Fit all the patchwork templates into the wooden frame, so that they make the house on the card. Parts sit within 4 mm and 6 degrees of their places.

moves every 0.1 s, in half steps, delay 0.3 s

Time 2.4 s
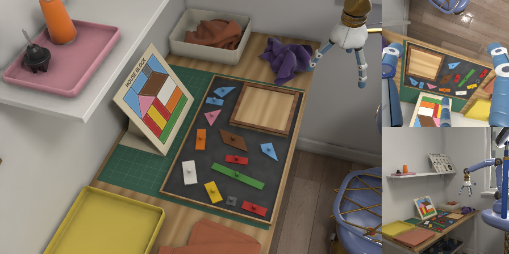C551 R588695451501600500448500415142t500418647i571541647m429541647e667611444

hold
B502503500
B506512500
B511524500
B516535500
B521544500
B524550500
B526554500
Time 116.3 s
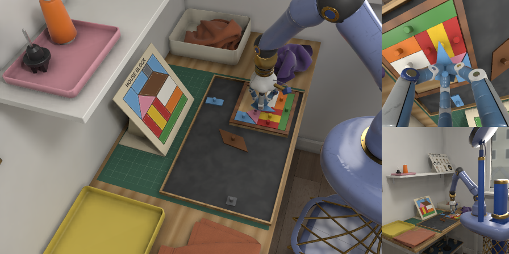C551 R541757482501600499407500463007t500488646i509505646m490505646e572633437

R497500562500470500500
R496500555502474501500
R497500549502476501500
R495500542502480501500
R496504535502484501500
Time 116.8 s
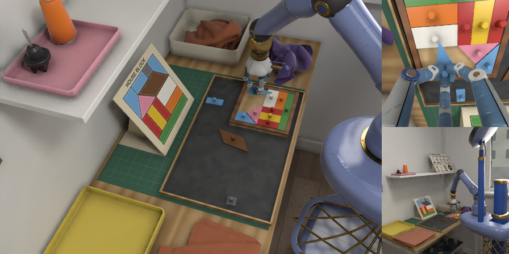C551 R540757499501600500422501438007t500488646i509505646m490505646e572639449

R496510529500486500500
R497518518500490500500
R498524510e492516509
R499524502e491514505
R500522500e493512506
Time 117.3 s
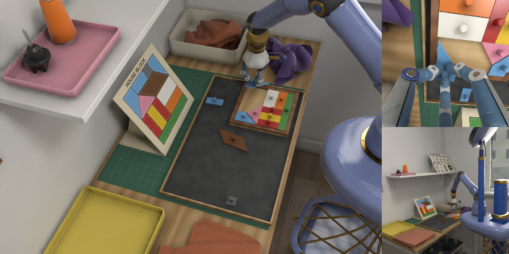C551 R538760508501600500432501427007t500488646i509505646m490505646e572644455

R500518500e494510504
R500512500e497508503
R500506500e499504502
R500502500e500500500
hold
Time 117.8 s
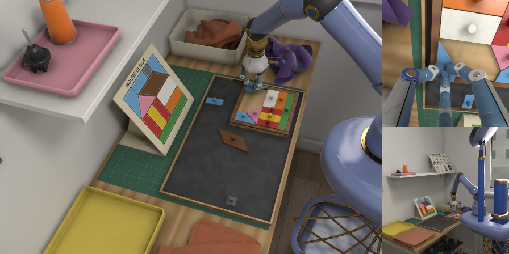C551 R538765509501600500432501427007t500488646i509505646m490505646e570647457

R500500500499498502500
hold
R500500500500500500500
hold
hold
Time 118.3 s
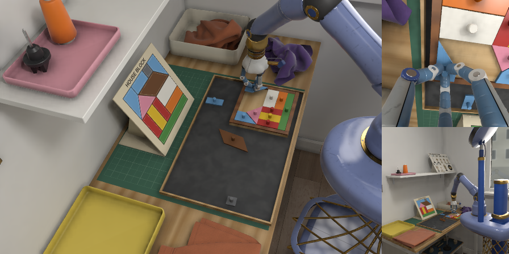C551 R538765509500600500433500426007t500488646i509505646m490505646e571647457

R503500499
R504502495500502500500
R502504496
R501506498
R500508500
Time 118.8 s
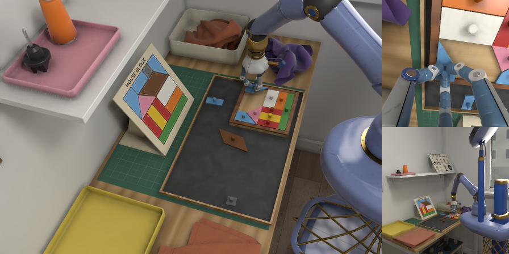C551 R539766508500600500432500427007t500488646i509505646m490505646e570647457

R500508500
R499506502
hold
R499500502
R498500504
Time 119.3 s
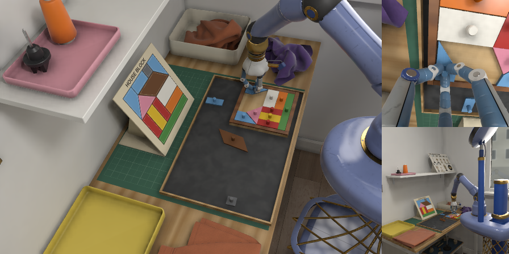C551 R538768508500600500432500427007t500488646i509505646m490505646e570648458

hold
hold
R499500502
R498500504500498500500
hold
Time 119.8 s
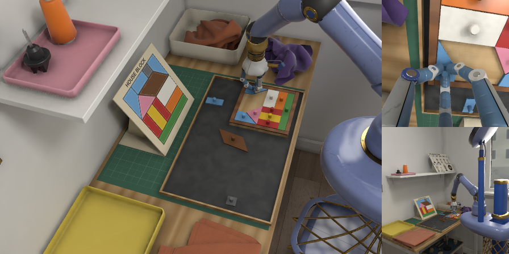C551 R538768509501600500432500427007t500488646i509505646m490506646e570649458

hold
Rt499509495i490492493m511494493
Rt500503498i496497498m504498498
Rt500499500i501500500m499500500
Rt500499500i501501500m499501500
Rt500498500i501501500m498501500
Rt500498500i502501500m498501500
Rt500495500i505503500m496502500
Ri506503500
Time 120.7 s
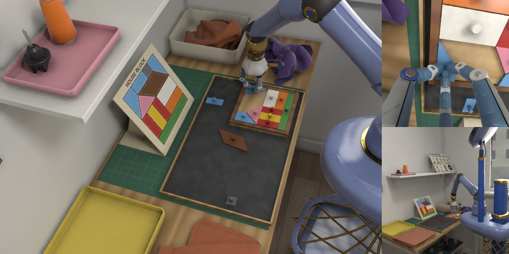C551 R538768509501600500432500426011t500487646i511507647m488507646e570649458

Ri506503500
hold
Ri503502500m499501500
hold
Rt500499501i500500501
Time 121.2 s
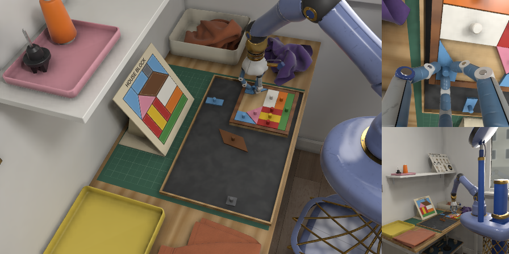C551 R538768509501600500432500426021t500482646i517510646m485509646e570649458

Ri498499501
hold
Ri498499500
R500494500
R500486500
R500476500
R501468498
R498466495500504500500
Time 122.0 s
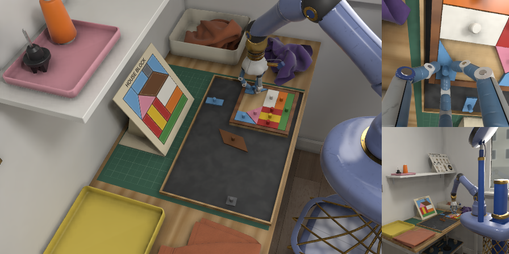C551 R538766509501600500432500426022t500481647i517510647m484510646e570648458

R495466491500508500500
R492474483500510500500
R490482478500514500500
R489490474498518499500
R487496469498522499500
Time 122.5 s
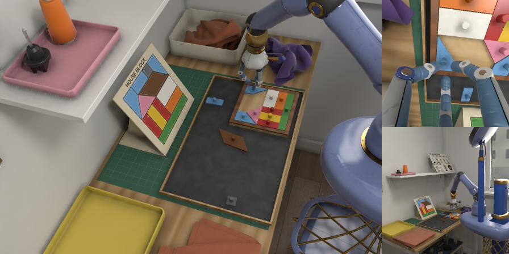C551 R537758507500600500429500430022t500481647i517510647m484510646e572643454

R485500463500524500500
R483500458500526500500e482494466
R480500455500528500500
R478502454500530500500
R479502452500532500500
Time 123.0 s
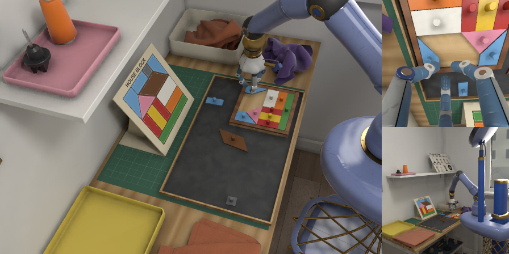C551 R534757498500600500416500447022t500481647i517510647m484510646e569640447

R478500449500534500500
R480498446498534499500
R478498445498534499500
R479500448500534500500
R481500448500534500500
